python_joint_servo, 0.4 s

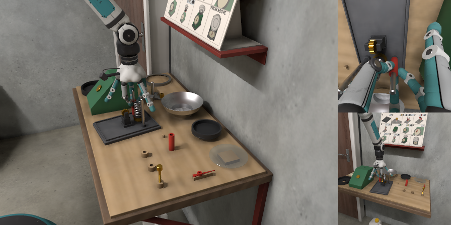R joints 17 58 86 -2 36 -48, 624 -182 87, 0 -2 -100, 85 52 -1, 13, tips 0 -14 146, 95 -30 143, 8 11 146, -10 13 146, -99 -32 140. Torso joints 861. Base. Camera 205 -1087 604, 46 73 -50, 84 -54 -1
arm.servo_j([0.305, 1.007, 1.506, -0.031, 0.620, -0.830])
arm.gripper.move(0.013)
arm.move_thumb(0.000, -0.014, 0.146)
arm.move_index(0.095, -0.030, 0.143)
arm.move_middle(0.008, 0.011, 0.146)
arm.move_ring(-0.010, 0.013, 0.146)
arm.move_little(-0.099, -0.032, 0.140)
torso.move(0.861)
base.move(0.000, 0.000, 0.000)

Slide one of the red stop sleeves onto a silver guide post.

arm.servo_j([0.305, 1.010, 1.505, -0.031, 0.616, -0.829])
arm.gripper.move(0.000)
arm.move_thumb(0.000, -0.003, 0.140)
arm.move_index(0.100, -0.032, 0.140)
arm.move_middle(0.004, 0.003, 0.142)
arm.move_ring(-0.005, 0.005, 0.141)
arm.move_little(-0.100, -0.032, 0.140)
